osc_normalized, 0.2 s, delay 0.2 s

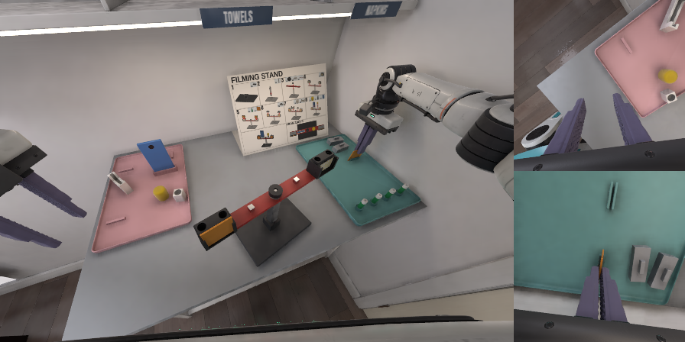R 631 -426 920, 2 -7 -100, 95 30 0, 4. L 300 340 1057, 0 0 -100, 98 -19 0, 45. Base. Head -3 48. Camera 149 -4 1354, 67 -3 -74, -5 -100 0

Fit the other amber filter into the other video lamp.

[0.002, 0.002, 0.016, 0.000, 0.000, 0.000, 0.98, 0.000, 0.000, 0.000, 0.000, 0.000, 0.000, 0.29, 0.000, 0.000, 0.000, 0.000, 0.000]
